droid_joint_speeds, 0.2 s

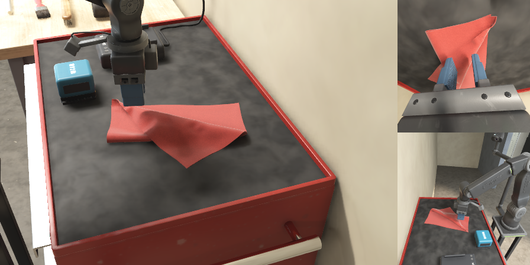R joints -12 10 113 0 57 27, 368 30 1027, 0 0 -100, 25 97 0, 31. Camera 266 -672 1493, 24 74 -63, 95 -31 -1

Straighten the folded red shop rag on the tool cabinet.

[0.58, 0.25, -0.34, 0.00, 0.10, -0.58, 0.67]
